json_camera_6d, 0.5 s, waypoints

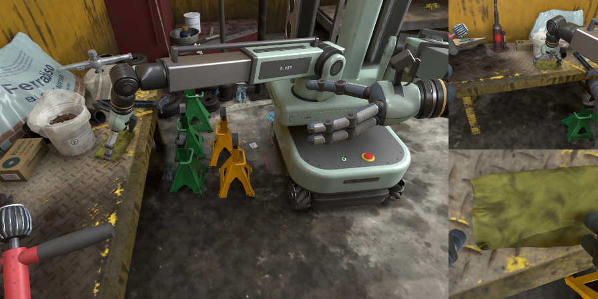R -331 -25 838, -34 60 72, 20 -70 68, 112, tips 0 -65 146, 12 64 147, -12 64 147. L 157 -74 460, -96 2 29, 20 -67 71, 126, tips 0 75 145, 12 -74 147, -12 -74 147. Camera 1024, -4 -73 -68
{"right": {"position": [-0.331, -0.025, 0.838], "rotation": [-0.918, -0.378, -0.122, 0.199, -0.704, 0.682], "gripper": 0.112, "thumb": [0.000, -0.065, 0.146], "index": [0.012, 0.064, 0.147], "middle": [-0.012, 0.064, 0.147]}, "left": {"position": [0.157, -0.074, 0.460], "rotation": [-0.213, -0.741, -0.637, 0.202, -0.671, 0.713], "gripper": 0.126, "thumb": [0.000, 0.075, 0.145], "index": [0.012, -0.074, 0.147], "middle": [-0.012, -0.074, 0.147]}}

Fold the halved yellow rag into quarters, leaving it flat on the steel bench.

{"right": {"position": [-0.331, -0.014, 0.847], "rotation": [-0.917, -0.377, -0.129, 0.192, -0.701, 0.687], "gripper": 0.112, "thumb": [0.000, -0.065, 0.146], "index": [0.012, 0.064, 0.146], "middle": [-0.012, 0.063, 0.147]}, "left": {"position": [0.158, -0.074, 0.460], "rotation": [-0.213, -0.741, -0.637, 0.202, -0.671, 0.713], "gripper": 0.126, "thumb": [0.000, 0.075, 0.145], "index": [0.012, -0.074, 0.147], "middle": [-0.012, -0.074, 0.147]}}
